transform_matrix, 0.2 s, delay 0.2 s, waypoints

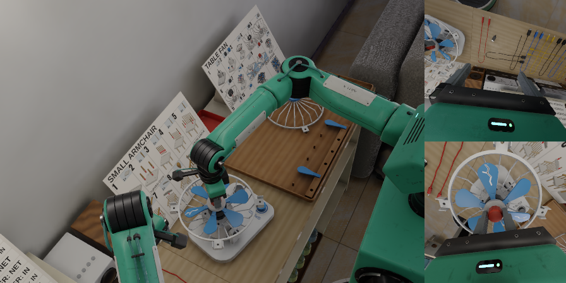R 573 22 209, 0 -1 -100, 71 -70 1, 33. L 537 335 428, 0 0 -100, 0 100 0, 110. Base. Camera 140 598 1322, 37 -53 -76, -87 -47 -10
right matrix: 0.699 0.715 0.005 0.573 0.715 -0.699 -0.005 0.022 0.000 0.007 -1.000 0.209; gripper: 0.033
left matrix: -1.000 -0.001 -0.002 0.537 -0.001 1.000 -0.002 0.335 0.002 -0.002 -1.000 0.428; gripper: 0.110
base: 0.000 0.000 0.000

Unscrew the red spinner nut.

right matrix: 0.348 0.937 0.006 0.572 0.937 -0.348 -0.004 0.022 -0.002 0.007 -1.000 0.213; gripper: 0.000
left matrix: -1.000 -0.001 -0.001 0.537 -0.001 1.000 -0.001 0.335 0.001 -0.001 -1.000 0.428
base: 0.000 0.001 -0.001
